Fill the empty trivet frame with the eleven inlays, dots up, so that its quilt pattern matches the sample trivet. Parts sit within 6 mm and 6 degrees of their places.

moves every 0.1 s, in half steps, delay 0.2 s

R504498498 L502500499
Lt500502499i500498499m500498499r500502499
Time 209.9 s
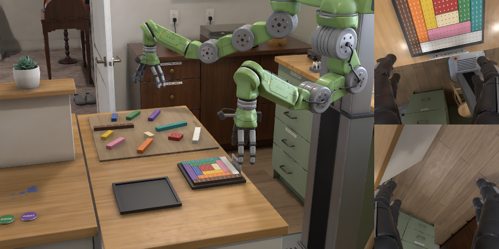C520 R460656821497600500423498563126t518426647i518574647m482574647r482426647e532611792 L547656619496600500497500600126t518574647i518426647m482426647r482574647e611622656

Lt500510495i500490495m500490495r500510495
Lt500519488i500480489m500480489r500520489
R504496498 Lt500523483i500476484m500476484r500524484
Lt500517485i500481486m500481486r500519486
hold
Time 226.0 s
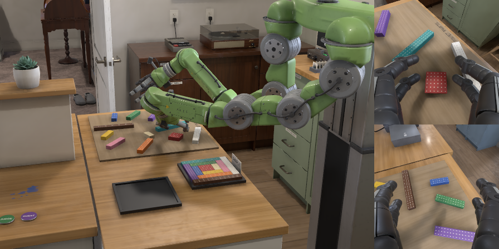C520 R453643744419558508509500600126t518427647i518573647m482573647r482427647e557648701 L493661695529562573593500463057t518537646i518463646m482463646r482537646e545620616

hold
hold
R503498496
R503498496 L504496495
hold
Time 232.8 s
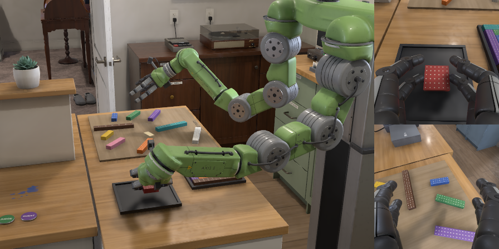C520 R453643744419558508509500600126t518427647i518573647m482573647r482427647e558646701 L473664583480560577597500525040t518528647i518472647m482472647r482529647e557631564

L504514500
L503514501r500493498
L503514501
L502510499
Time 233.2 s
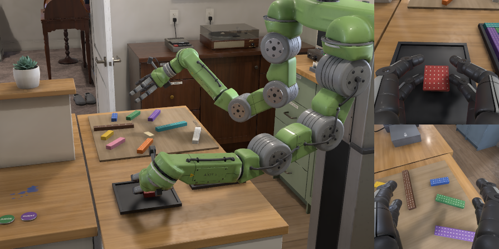C520 R453643744419558508509500600126t518427647i518573647m482573647r482427647e558646701 L473667583479557579597501526040t518528647i518472647m482471647r482529647e558633563

L504506498
Lt500503500i500496500m500503499r500496499
Lt500509500i500491500m500497499r500503499
L502500499m500495499r500505500
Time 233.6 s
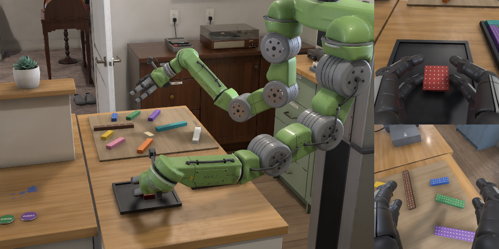C520 R453643744419558508509500600126t518427647i518573647m482573647r482427647e558646701 L473669584478557579597501526040t518528647i518472647m482471647r482529646e558634563

Li500494500m500495499r500506500
Lm500495500r500506500
Lm500496501r500506500
Lr500506501
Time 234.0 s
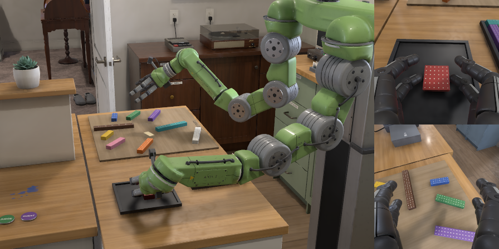C520 R453643744419558508509500600126t518427647i518573647m482573647r482427647e558646701 L473669583479558579597501526057t518537647i518464647m482466646r482532646e558634563

Lr500505501
hold
hold
R504500491500498500500 L504480498
R507502483500492500500t500503500i500497500m500498500r500502500 L503458494500496500500
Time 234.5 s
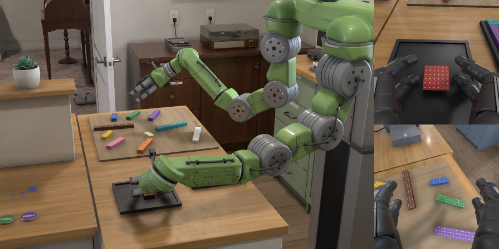C520 R453643744419558508509500600126t518427647i518573647m482573647r482427647e558646701 L473669583479558579597501526058t518537647i518463647m482463647r482538646e558634563

R509506470500488500500t500508500i500492500m500492500r500508500 L508436469500482500500r500500501
R512508462500484500500t500512500i500489500m500488500r500511500e504502495 L518430439500464500500r500499500e542512489
R516510449499478498500t500510500i500489500m500489500r500511500e511510490 L525440410501450502500r500498500e532512492
R519512438499472498500t500507500i500489500m500489500r500511500e504504495 L527456393503442501500e567528490
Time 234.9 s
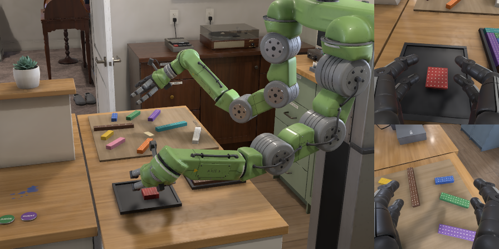C520 R453645740418558503504500600118t518433647i518567647m482567647r482433647e559647700 L473660579472558577594501534058t518537647i518463647m482463647r482539647e560633563

R519516429499468498500t500505500i500489500m500489500r500511500 L528470386503436501500
R519522424499466498500t500505500i500489500m500489500r500511500 L528478386500434500500
R521520424501464497500t500506500i500489500m500489500r500511500 L527480389500436500500
R521520424501464497500t500507500i500489500m500489500r500511500 L526480389500436500500
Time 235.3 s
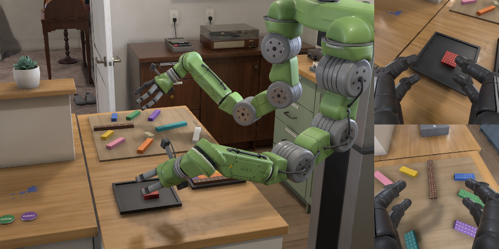C520 R457648726420559487484500599094t518443647i518553647m482553647r482447647e562649697 L478651557443557559572500569058t518537647i518463647m482463647r482538647e573638561

R521522424499464498500t500508500i500489500m500489500r500511500 L526482389500436500500
R519524424499464498500t500509500i500496500m500496500r500504500 L526480387500434500500
R517526430501468497500t500509500i500495500m500495500r500505500 L526482387500434500500
R516524440501472497500t500509500 L526480389498434501500
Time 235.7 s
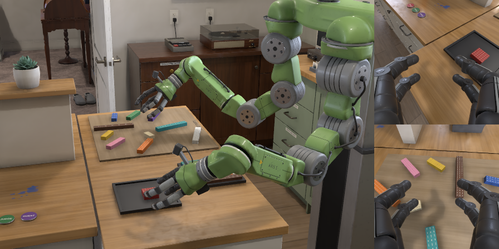C520 R461652710426560469461500592072t518452647i518540647m482540647r482460647e565650694 L482648534423557529535500594058t518537647i518463647m482463647r482538647e583641562

R512524451499476498500t500500499i500493499m500493499r500507499 L522484396498438501500
R511524465499482498500t500510498i500481496m500481496r500520496 L521486410500446500500
R507522478499490498500t500501500i500499500m500499500r500501500 L516488431500460500500
R505518488500494500500t500502501i500505501m500506501r500495501 L510490454497472499500
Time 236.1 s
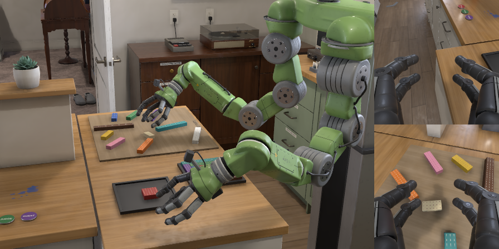C520 R464658698434561456444500583059t518460647i518535646m482534646r482465646e567651692 L487644511418557494492499600058t518537647i518463647m482463647r482538647e588642563

Rt500499501 L504494478497484499500
Ri500505500m500505500r500495500 L502496495
R503498501 L503500501
L503500501
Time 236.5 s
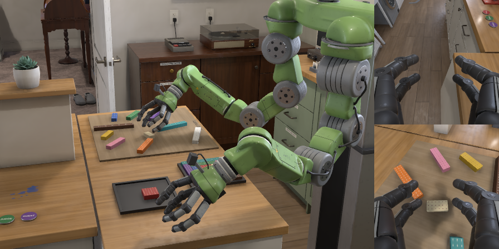C520 R465661696436561454441500581056t518463647i518535647m482536647r482465647e568652691 L489643502421557480475500597058t518537647i518463647m482463647r482538647e587642563

hold
hold
R501500502 L501500502
R499500503
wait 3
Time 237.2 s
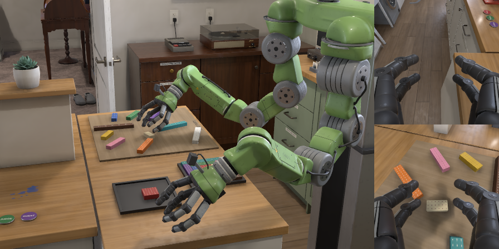C520 R465661696436561454441500581057t518463647i518537646m482537646r482463646e567652691 L489643502421557479475500597058t518537647i518463647m482463647r482538647e588642563

R502508499
R504518498
R504526498
R503528501
R503524501
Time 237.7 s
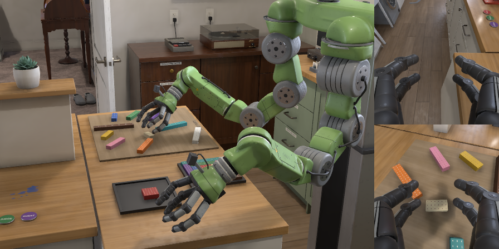C520 R465663696436561454441500581057t518463647i518537646m482537646r482463646e568652691 L489643502421557479475500597058t518537647i518463647m482463647r482538647e588642563

R503516501
R503508501
hold
hold
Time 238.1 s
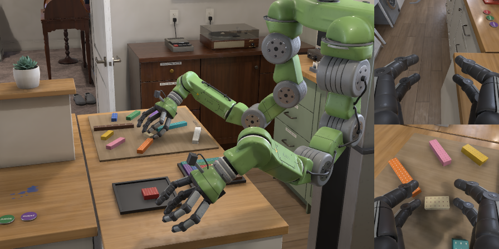C520 R465668696436561454441500581057t518463647i518537646m482537646r482463646e569653690 L489643502421557479475500597058t518537647i518463647m482463647r482538647e588642563

Rt500503500i500497500m500497500r500503500
Rt500505500i500495500m500495500r500505500
Rt500505500
Rt500506500i500495500m500495500r500505500
Rt500501500i500499500m500499500r500501500
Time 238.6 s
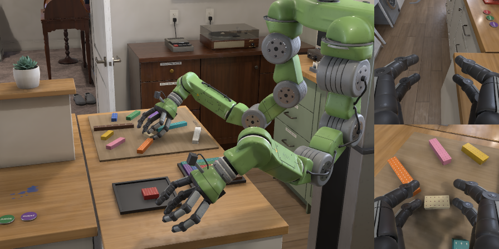C520 R465668696436561454441500581052t518466647i518534646m482535646r482466646e569654690 L489643502421557479475500597058t518537647i518463647m482463647r482538647e588642563

Rt500506499i500492499m500492499r500508499
Rt500501500i500498500m500498500r500502500
R500496500t500505499i500495499m500494499r500506499
R500490500t500499500i500501500m500499500r500501500
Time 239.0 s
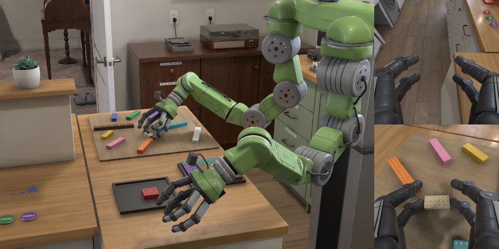C520 R465668696436561454441500581043t518471647i518530646m482530646r482470646e569654690 L489643502421557479475500597058t518537647i518463647m482463647r482538647e588642563

R502484499m500498500
R503482501
R503488501i500501501r500502500
hold
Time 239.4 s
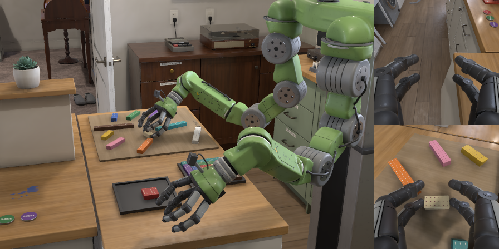C520 R465667696436561454441500581039t518473646i518528646m482530647r482470647e569653690 L489643502421557479475500597058t518537647i518463647m482463647r482538647e588642563

Rm500497500r500503500
hold
R503496501
R502480499
R498464492m500497499r500504499
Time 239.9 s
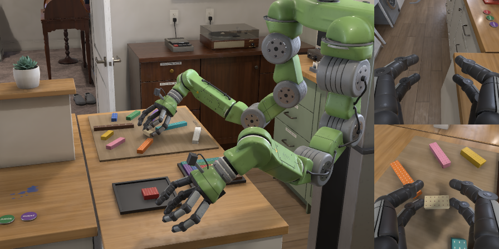C520 R465665696436561454441500581041t518472646i518529647m482529647r482470647e569653690 L489643502421557479475500597058t518537647i518463647m482463647r482538647e588642563

R481456465500504500500m500496499
R464460431500508500500
R455472397500510500500
R454486377500510500500
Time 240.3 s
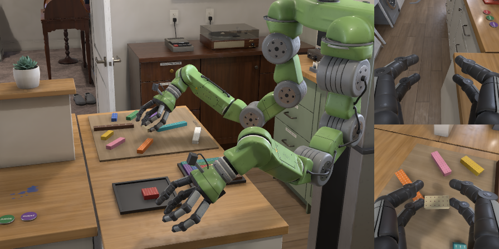C520 R462659691435562455443500582041t518472646i518529647m482529647r482471647e567651690 L489643502421557479475500597058t518537647i518463647m482463647r482538647e588642563

R458494368500512500500
R466496366498512501500m500496499r500504499
R477496365499512503500m500495499
R484498362499510503500
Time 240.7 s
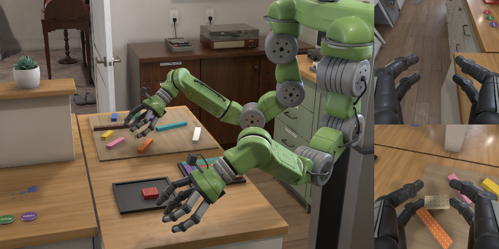C520 R453656667433562460449500586041t518472646i518529647m482529647r482471647e564651684 L489643502421558479475500597058t518537647i518463647m482463647r482538647e588642563

R493500361500510500500r500505499
R499500360498510501500
R506500361498510501500
R513500362498510501500
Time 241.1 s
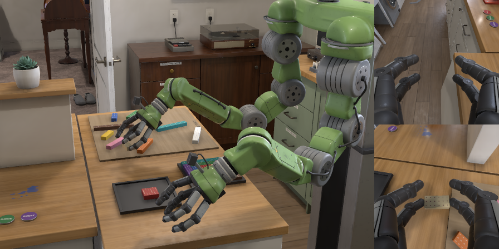C520 R449656639430562466456500590041t518472646i518529647m482529647r482471647e562650677 L489643502421557479475500597058t518537647i518463647m482463647r482538647e588642563

R521498364500510500500m500495499
R528498363501512502500
R536498366499512503500m500494499
R542500369498512501500r500506499
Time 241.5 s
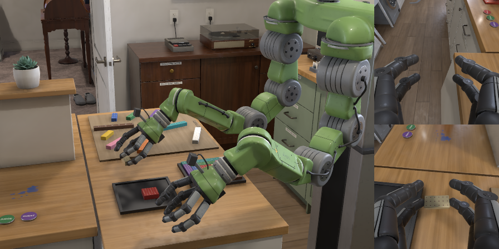C520 R452656611427562471463500593041t518472646i518529647m482529647r482471647e559648667 L489643502421558479475500597058t518537647i518463647m482463647r482538647e588642563

R543510385500512500500
R540518404500512500500 L502498504
R529528439
R516530471497504499500
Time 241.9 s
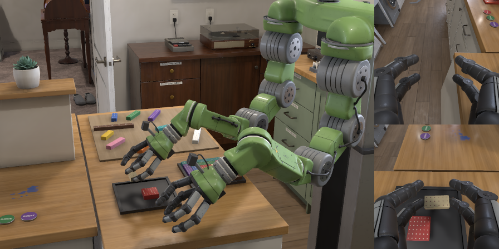C520 R460658585424562478472499596041t518472646i518529647m482529647r482471647e558645653 L489643502421557479475500597058t518537647i518463647m482463647r482538647e588642563

R507522492
Rm500494499
hold
Rr500507499
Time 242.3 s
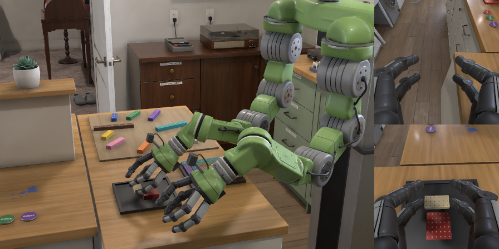C520 R463663579424562480475500597041t518472646i518529647m482529647r482471647e558644648 L489643502421557479475500597058t518537647i518463647m482463647r482538647e588642563

hold
hold
R500498504m500493499
R501498506
hold
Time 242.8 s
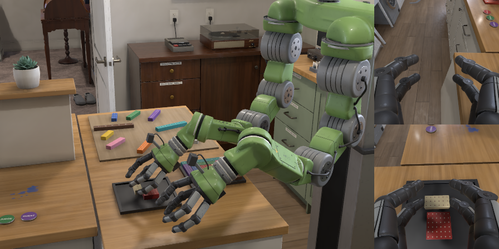C520 R463663579424562480475500597041t518472646i518529647m482529647r482471647e559644648 L489643502421557479475500597058t518537647i518463647m482463647r482538647e588642563

hold
hold
R503504501500500504500
R504510500501500506500
R505514502m500493498
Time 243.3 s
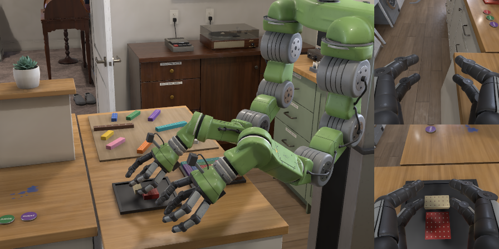C520 R463663579424562480475500597041t518472646i518529647m482529647r482471647e559644649 L489643502421557479475500597058t518537647i518463647m482463647r482538647e588642563

R504512503
R502514504
R505514504
R505512504r500508498
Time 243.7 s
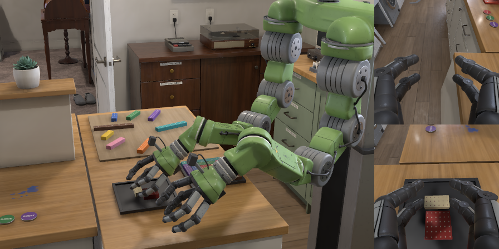C520 R463665579422560480475499597041t518472646i518529647m482529647r482471647e560646649 L489643502421557479475500597058t518537647i518463647m482463647r482538647e588642563

R504508503
R501504502m500493499
Rt500497500i500503500m500495499r500505499
Rt500491500i500508500m500502499r500498499
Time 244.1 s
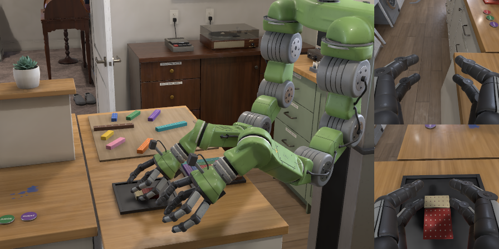C520 R464668579422560480475499597041t518472646i518529647m482529646r482471647e560647650 L489643502421557479475500597058t518537647i518463647m482463647r482538647e588642563

Ri500508500m500504499r500496499
Rm500505499r500495499
Rm500505500r500494500
Rm500505501r500495501
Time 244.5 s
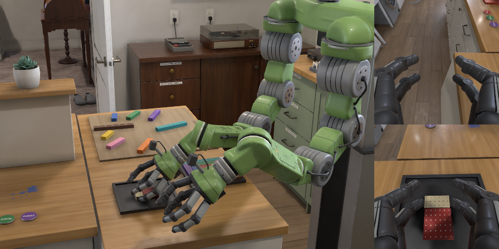C520 R463668579422560480475499597053t518465646i518534647m482531646r482470646e560647650 L489643502421557479475500597058t518537647i518463647m482463647r482538647e588642563

hold
hold
R502480504r500499500
R500460509t500498500i500502500m500502500r500498500
